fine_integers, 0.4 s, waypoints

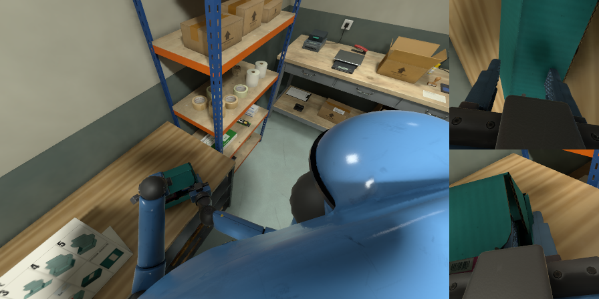R 489 -98 124, 95 -11 -29, -13 -99 -4, 24. L 498 39 194, 49 -5 -87, -86 9 -50, 62. Base. Camera 93 -37 880, 51 -30 -81, -51 -86 0
48898,-9829,12357,24776,-1948,18395,2427,49767,3876,19440,-18312,20405,-5410,6172,0,0,0

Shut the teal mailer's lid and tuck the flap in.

45477,-10975,13522,25315,-622,17919,2427,49836,3895,19402,-18301,20366,-5442,6167,-8,0,-1
